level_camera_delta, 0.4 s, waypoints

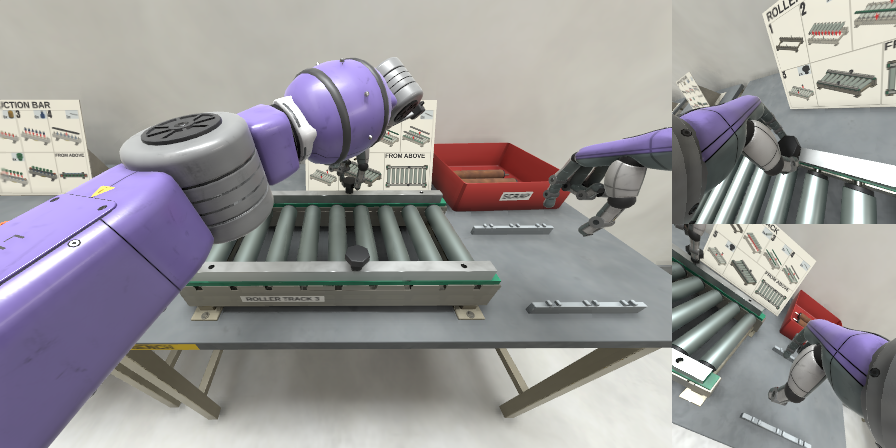R 357 202 279, 0 100 0, 0 0 100, 36, tips 15 12 124, 15 82 126, 7 44 74, -10 41 66. L 30 254 482, 0 100 0, 65 0 -76, 21, tips 17 -21 124, 15 -70 125, 6 -44 70, -10 -42 61. Base. Head 0 39. Camera 1204, 0 63 78, 100 0 0

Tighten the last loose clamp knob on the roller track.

R500500500500501500501t499500500i500499500m500500500r500500500 L499499501500501500485t493485497i505515496m500500500r500500499 B500500500 E500499
